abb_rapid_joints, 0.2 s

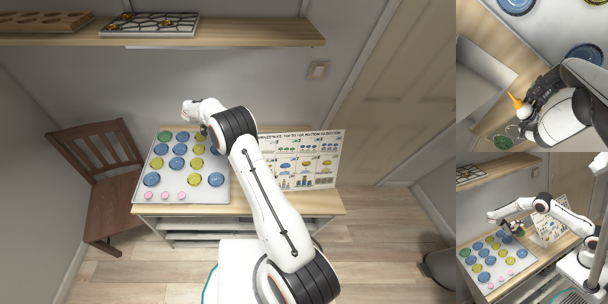R joints -27 56 68 -65 92 -79, 665 93 136, 9 -97 -22, -1 22 -97, 28, tips 22 40 177, 34 89 178, 9 90 178, -14 60 84, -31 58 76. Torso joints 586. Base. Head 0 50. Camera 19 158 828, 64 0 -77, 0 -100 0
MoveAbsJ [-27.5,55.8,67.7,-65.2,91.6,-79.0], vmax, fine, tool0;
g_MoveTo 27.8;
Set_thumb [22.0,40.4,177.2];
Set_index [33.8,89.3,178.0];
Set_middle [9.1,89.6,178.1];
Set_ring [-14.0,59.6,83.8];
Set_little [-30.9,58.1,75.8];
Set_torso [586.4];
Set_base [0.0,0.0,0.0];
Set_head [-0.1,50.5];

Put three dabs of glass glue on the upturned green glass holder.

MoveAbsJ [-29.7,54.4,70.7,-65.5,92.3,-84.5], vmax, fine, tool0;
g_MoveTo 12.7;
Set_thumb [22.0,47.4,175.8];
Set_index [32.9,86.9,177.8];
Set_middle [8.5,85.2,176.0];
Set_ring [-14.1,59.5,83.8];
Set_little [-30.5,58.1,75.9];
Set_base [0.1,-0.1,0.0];
